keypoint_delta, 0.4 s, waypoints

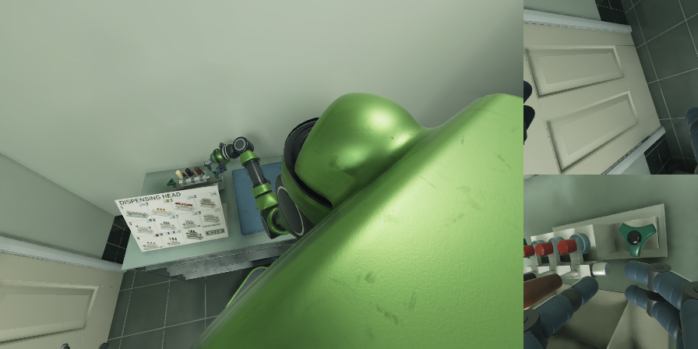R -245 722 539, -47 88 7, 88 45 17, 22, tips 0 -20 145, 12 20 147, -12 19 147. L -571 809 -162, -65 71 28, 65 71 -27, 126, tips 0 75 145, 12 -74 147, -12 -74 147. Base. Head -52 55. Camera 919, 0 82 57, 100 0 0

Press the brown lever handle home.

R487545511522513477498499471t500508500i500492500m500492500 L500500500 B500500500 E505501
